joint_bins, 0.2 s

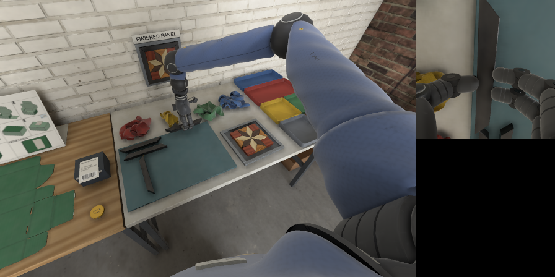R joints 95 25 -112 85 -71 5 -38, 849 -128 857, 0 0 -100, -99 -14 0, 18, tips 0 -21 159, 15 19 161, -15 19 160. Torso joints 722. Camera 134 -30 1536, 63 -21 -75, -31 -95 0

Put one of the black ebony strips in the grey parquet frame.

129 129 128 129 127 128 128 5 128 129 127 128 127 127 128 127 127 128
